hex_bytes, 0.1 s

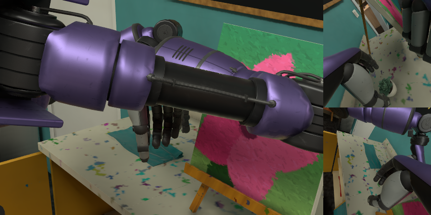R -53 635 1362, 0 100 0, 14 0 99, 61, tips 26 38 218, 37 125 219, 7 125 220, -22 126 212, -48 130 191. L 132 672 1551, 0 100 0, -87 0 49, 122, tips 26 -8 217, 37 -156 219, 7 -156 219, -22 -157 213, -47 -157 191. Camera 824, -1 36 93, 100 2 0

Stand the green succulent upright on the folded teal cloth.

800800800800800800A428008008008008008008008008008008008008008008007FB80083680080080045C800800800800800800800800800800800800800800800
